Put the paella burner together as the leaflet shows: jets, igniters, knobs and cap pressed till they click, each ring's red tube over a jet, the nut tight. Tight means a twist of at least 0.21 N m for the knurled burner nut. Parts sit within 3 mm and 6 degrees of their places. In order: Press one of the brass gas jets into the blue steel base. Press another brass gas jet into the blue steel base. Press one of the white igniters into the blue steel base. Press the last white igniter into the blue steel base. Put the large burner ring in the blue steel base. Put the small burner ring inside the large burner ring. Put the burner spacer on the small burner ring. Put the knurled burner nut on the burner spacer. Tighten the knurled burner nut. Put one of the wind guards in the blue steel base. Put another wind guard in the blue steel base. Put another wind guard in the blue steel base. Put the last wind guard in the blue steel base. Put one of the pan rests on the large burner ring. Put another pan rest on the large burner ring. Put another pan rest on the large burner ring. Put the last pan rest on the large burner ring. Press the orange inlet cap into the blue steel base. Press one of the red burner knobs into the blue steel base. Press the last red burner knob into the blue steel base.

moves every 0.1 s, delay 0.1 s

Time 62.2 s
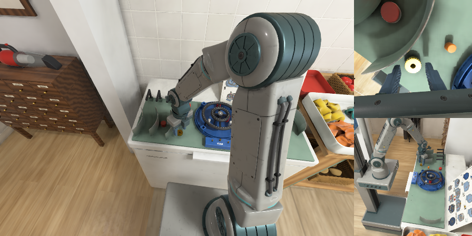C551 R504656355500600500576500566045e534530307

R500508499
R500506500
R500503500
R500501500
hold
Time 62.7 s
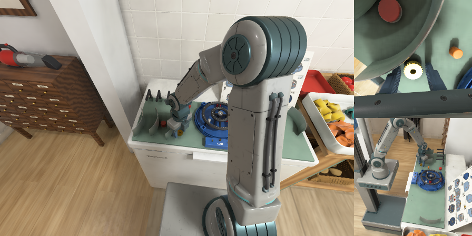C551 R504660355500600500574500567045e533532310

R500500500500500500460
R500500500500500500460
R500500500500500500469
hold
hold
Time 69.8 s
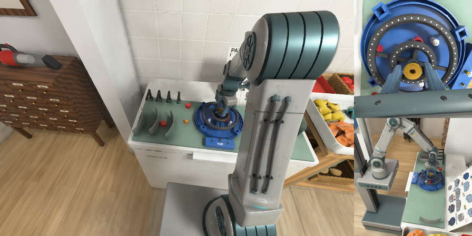C551 R555642375500600500538500408041e542529307

R500500500500448500500
R500500500500448500500
R500500500500448500500
R500500500500448500500
R500500500500447500500
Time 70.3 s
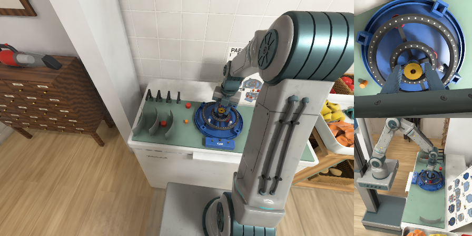C551 R555642375500600501596500471041e546529306

R500500500500447500500
R500500500500448500500
R500500500500448500500
R500500500500448500500
R500500500500448500500
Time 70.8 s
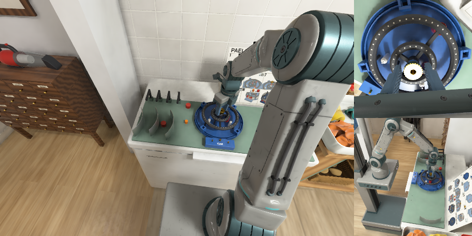C551 R555642375500600500570500571041e554529305

R500500500500448500500
R500499500500448500500
R500499500500448500500
R500500500501448500500
R500501499501448500500
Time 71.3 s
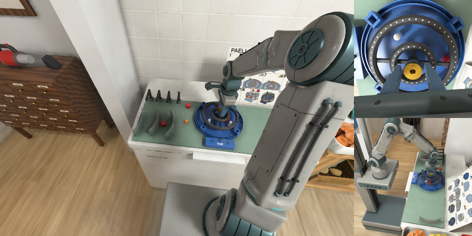C551 R555642375500600500480500598041e560530305

R500500499500448500500
R500500500500448500500
R500500501500452500500
R500500500500470500500
R500500500500489500500
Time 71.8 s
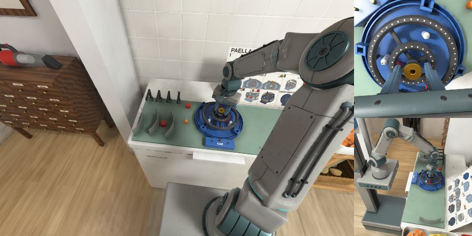C551 R555642375500600500413500550041e567532304

hold
hold
R500500500500501500460
hold
hold
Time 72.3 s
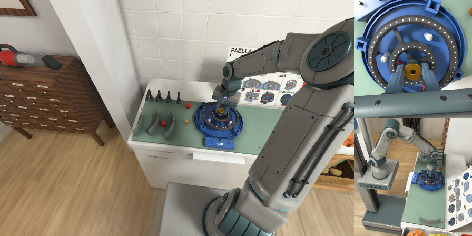C551 R555642375500600500413500549031e567532305

hold
R500500500500503500500
R500500500500522500500
R500501500500542500500
R500501500500550500500
R500501500500552500500
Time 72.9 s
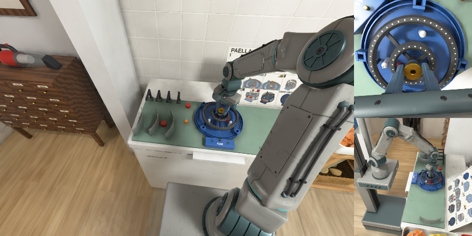C551 R555642375500600500433500574031e564531305

R500501500500552500500
R500501500500552500500
R500501500500552500500
R500501500500552500500
R500501500500552500500
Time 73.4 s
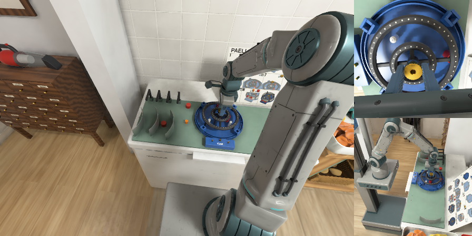C551 R555642375500600500524500597031e557530305

R500501500500552500500
R500501500500553500500
R500501499500553500500
R500501499500552501500
R500500499500552501500
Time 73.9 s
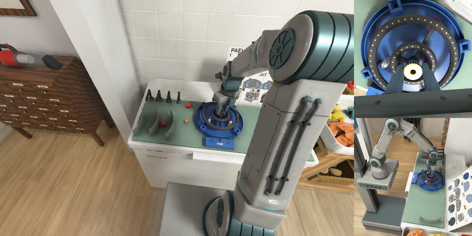C551 R555642375500600501594500534031e550529306

R500500499500552500500
R500500499500552500500
R500500499500552501500
R500500499500552501500
R500500499500552500500
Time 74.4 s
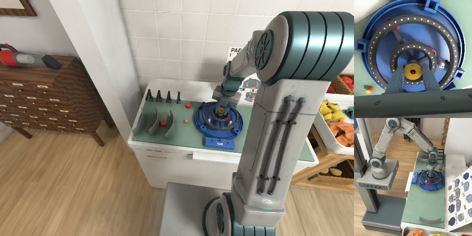C551 R555643375500600501581500441031e545529306

R500500499500552500500
R500500499500553501500
R500500500500553501500
R500500500500552500500
R500500500500552500500
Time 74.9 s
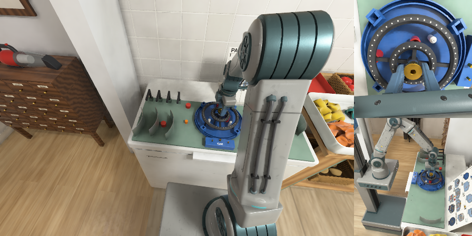C551 R555643375500600500486500401031e537530307

R500500500500552500500
R500500500500552500500
R500500500500552500500
R500500500500549500500
R500500500500531500500e496501501
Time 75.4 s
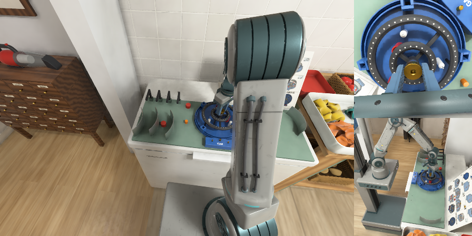C551 R555643375500600500415500448031e532531308

hold
hold
hold
R500500500500500500514
R500500500500500500510
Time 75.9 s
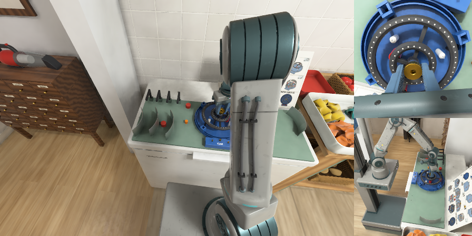C551 R555643375500600500404500473035e530531309

hold
hold
R500500500500488500500
R500500500500467500500
R501500500500453500500
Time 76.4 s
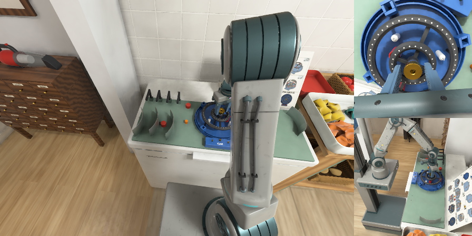C551 R555643375500600500412500452041e532531308

R501500500500448500500
R500500500500448500500
R500500500500448500500
R500500500500448500500
R500499500500448500500
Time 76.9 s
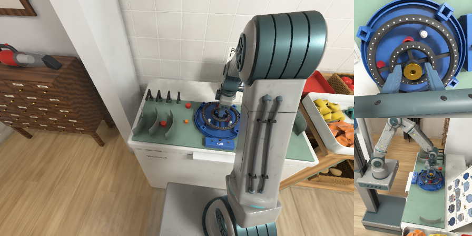C551 R555643375500600500490500400041e539529307

R500499500500448500500
R500500500500448500500
R500500500500448500500
R500500500500448500500
R500500499500448500500
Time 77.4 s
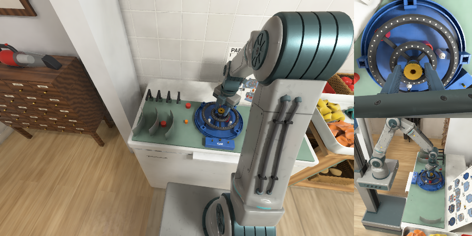C551 R555643375500600501577501437041e545529306

R500500500500448500500
R500500500500448500500
R500500500500448500500
R500500500500448499500
R500500500500448499500
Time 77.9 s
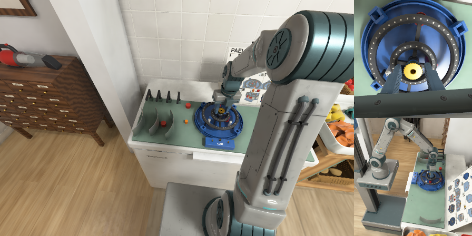C551 R555643375500600501596500529041e551529305

R499500500500448500500
R500500500500448500500
R500500500500447500500
R500500500500447500500
R500500500500448500500
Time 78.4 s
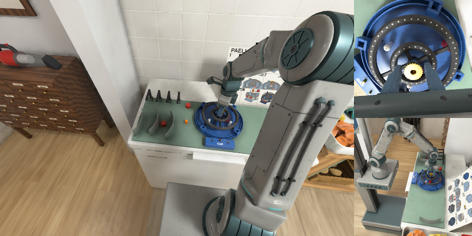C551 R555643375499600500528500596041e557530305

R500500500500448500500
R500500500500448500500
R500500500500448500500
R500500499500448500500
R500500500501448500500
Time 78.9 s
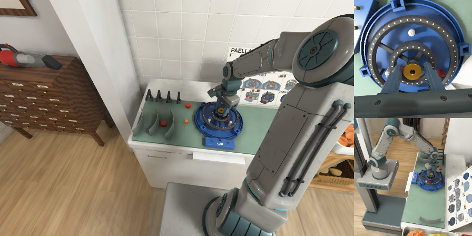C551 R555643375500600500436500577041e565531305

R500500500501460500500
R500500500500481500500
hold
R500499500500500500500
hold
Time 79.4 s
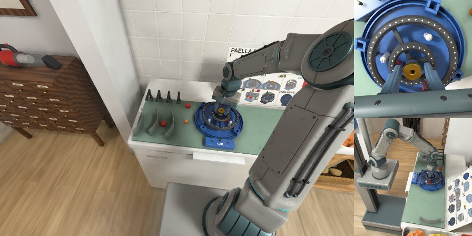C551 R555643375500600500413500549041e568532305

R500500500500500500460
hold
hold
hold
R500500500500512500500
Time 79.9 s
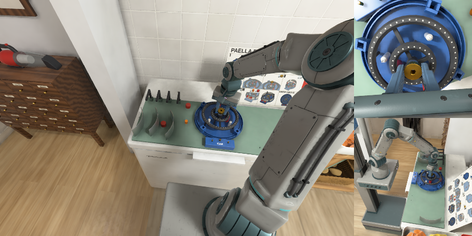C551 R555643375500600500413500549030e567532305

R500501500500533500500
R500501500500547500500
R500501500500551500500
R500501500500552500500
R500501500500553500500
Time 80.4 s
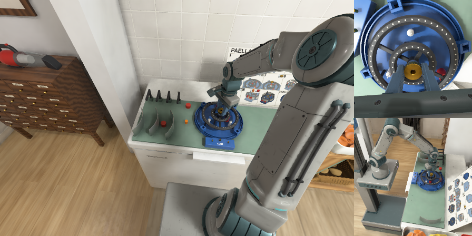C551 R555643375500600500475500597030e561530305

R500501500500552500500
R500501500500552500500
R500501500500552500500
R500501499500552500500
R500501499500552500500
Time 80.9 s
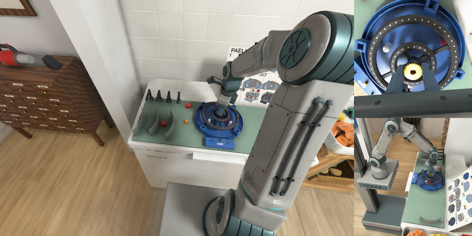C551 R555643375500600500559500581030e555530305

R500501499500553500500
R500501499500553500500
R500501499500552500500
R500501499500552500500
R500501499500552500500
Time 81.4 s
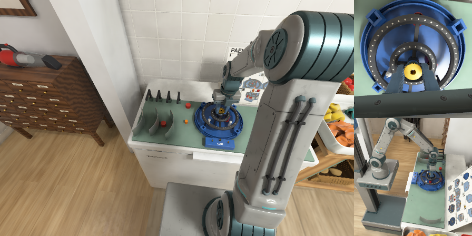C551 R555643375500600500600500496030e549529306

R500501499500552500500
R500501499500552501500
R500501499500552500500
R500501499500552500500
R500501499500552500500
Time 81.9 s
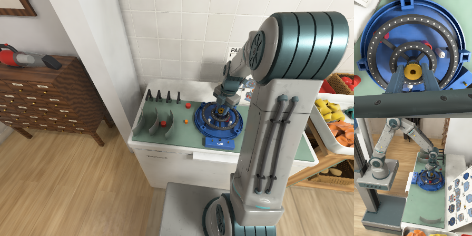C551 R555643375500600500543500410030e542529307

R500501499500552500500
R500501499500553500500
R500501500500553500500
R500501500500552500500
R500501500500552500500
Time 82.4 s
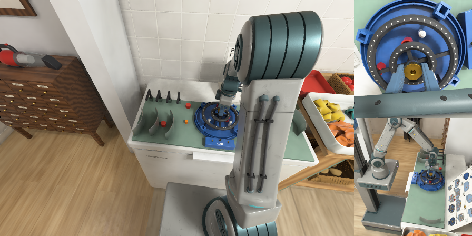C551 R555643375500600500457500410030e537530308

R500501500500552500500
R500501500500552500500
R500501500500540500500
R500501500500520500500
hold
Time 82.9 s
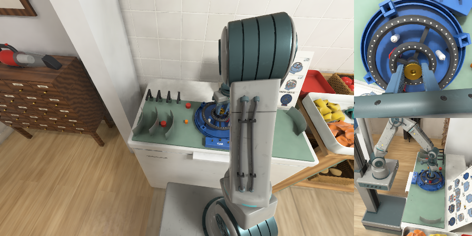C551 R555643375500600500404500473030e530531309

hold
R500501500500499500514
R500501500500499500511
hold
hold
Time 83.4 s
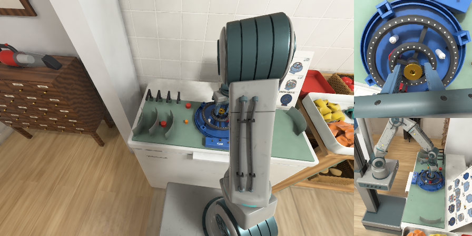C551 R555643375500600500404500473041e530531309

R500499500500497500500
R500499500500478500500
R501500500500458500500
R501500500500450500500
R500500500500448500500
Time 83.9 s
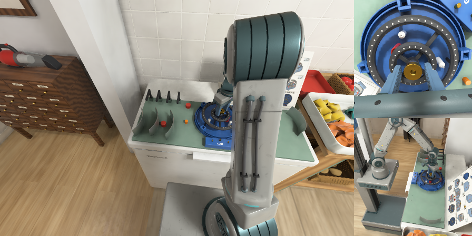C551 R555643375500600500429500429041e533530308

R499500500500448500500
R500500500500448500500
R500499501500448500500
R500499500500448500500
R500500500500448500500
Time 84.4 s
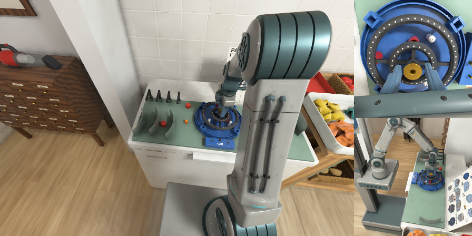C551 R555643375501600500520500402041e540529307

R500500500500448500500
R500500500500448500500
R500500500500448500500
R500500500500448500500
R500500500500448500500
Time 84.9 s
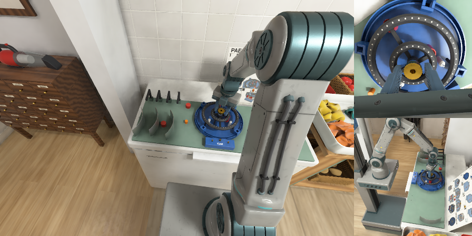C551 R555643375500600501592500462041e546529306

R500500500500448500500
R500500500500448500500
R500500500500448500500
R500500500500447500500
R500500500500447499500
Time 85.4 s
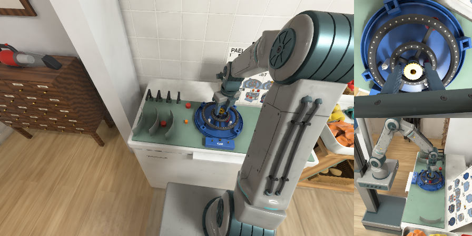C551 R555643375499600501583500556041e553529306

R500500500500448499500
R500500499500448500500
R500500500500448500500
R500500500500448500500
R500499500500448500500
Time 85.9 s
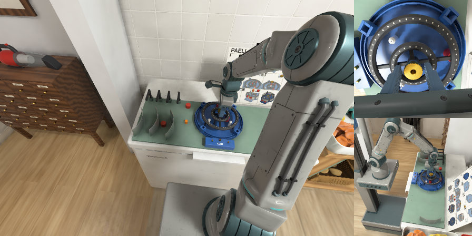C551 R555643375500600500499500600041e559530305

R500500500500448500500
R500500500500448500500
R500500500500448500500
R500500500500452500500
R500500500500470500500
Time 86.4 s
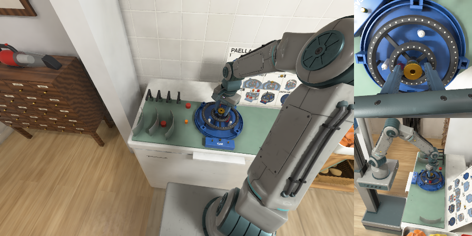C551 R555643375500600500418500557041e566532305

R500500500500489500500
hold
hold
R500500500500501500460
hold
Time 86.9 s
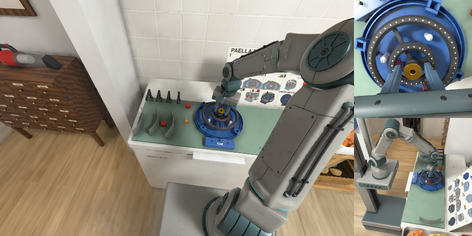C551 R555643375500600500413500549041e567532305

hold
hold
R500500500500503500500
R500500500500522500500
R500501500500542500500
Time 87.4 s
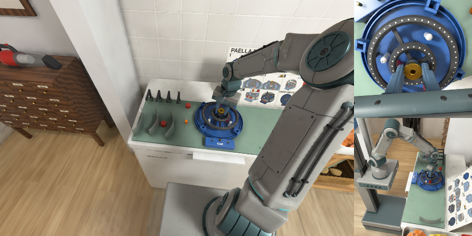C551 R555643375500600500416500554031e567532305

R500501500500550500500
R500501500500552500500
R500501500500552500500
R500501500500552500500
R500501500500552500500
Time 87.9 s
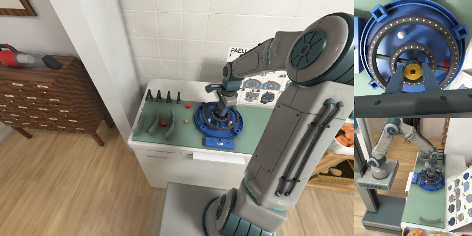C551 R555643375500600500504500600031e558530305

R500501500500552500500
R500501500500552500500
R500501499500552500500
R500501499500553500500
R500501499500553500500
